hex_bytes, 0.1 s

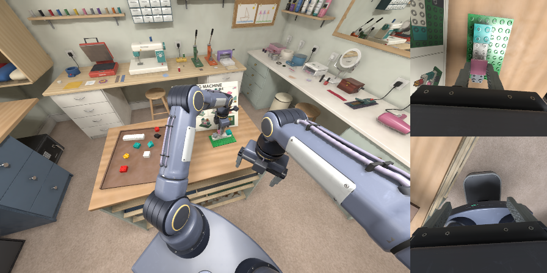R 168 429 212, 0 100 0, 82 0 -57, 110. L 96 621 594, 0 100 0, 31 0 -95, 31. Base. Camera 691, 0 75 66, 100 0 0

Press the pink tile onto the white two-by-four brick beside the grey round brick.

800800800800800800000800800800800800800FFF800800800
